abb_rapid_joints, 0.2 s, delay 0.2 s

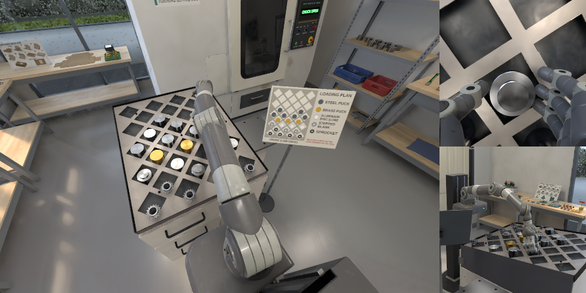R joints 6 70 -25 39 17 63 37, 905 -187 94, 38 0 -92, 16 -99 7, 74, tips 0 -51 176, 30 47 178, 0 47 178, -30 46 178. Torso joints 828. Base. Head -27 48. Camera 11 120 798, 60 -31 -74, -45 -89 0
MoveAbsJ [6.1,69.5,-24.8,38.9,17.1,63.3,36.7], vmax, fine, tool0;
g_MoveTo 74.4;
Set_thumb [0.0,-51.1,175.9];
Set_index [30.3,47.1,178.2];
Set_middle [0.0,46.7,177.8];
Set_ring [-30.3,46.3,177.8];
Set_torso [828.1];
Set_base [0.0,0.0,0.0];
Set_head [-27.0,47.8];

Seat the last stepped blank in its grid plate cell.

MoveAbsJ [6.2,69.7,-24.7,39.1,17.3,62.8,36.8], vmax, fine, tool0;
g_MoveTo 55.9;
Set_thumb [0.0,-49.2,176.1];
Set_index [30.3,34.6,178.2];
Set_middle [0.0,46.7,178.7];
Set_ring [-30.3,41.1,178.0];
